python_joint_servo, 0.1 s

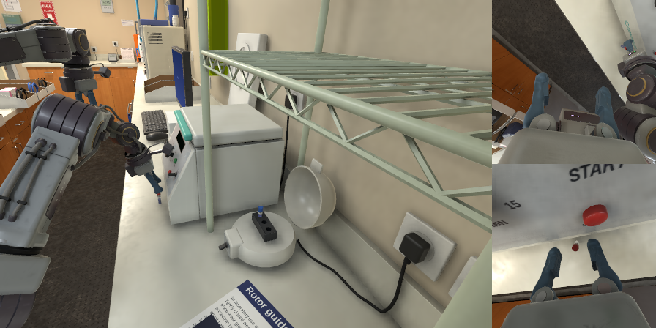R joints 135 -15 50 75 62 -38 27, 449 -20 74, 29 -19 -94, -55 -84 0, 40. L joints 163 -6 16 71 50 -92 -33, 392 164 273, 0 0 -100, 0 -100 0, 72. Torso joints 573. Base. Camera 58 -596 484, 74 49 -46, 56 -83 4
right.servo_j([2.352, -0.266, 0.866, 1.302, 1.089, -0.656, 0.480])
right.gripper.move(0.040)
left.servo_j([2.849, -0.110, 0.279, 1.241, 0.881, -1.600, -0.582])
left.gripper.move(0.072)
torso.move(0.573)
base.move(0.000, 0.000, 0.000)

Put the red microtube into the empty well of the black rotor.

right.servo_j([2.291, -0.271, 0.854, 1.308, 1.074, -0.602, 0.527])
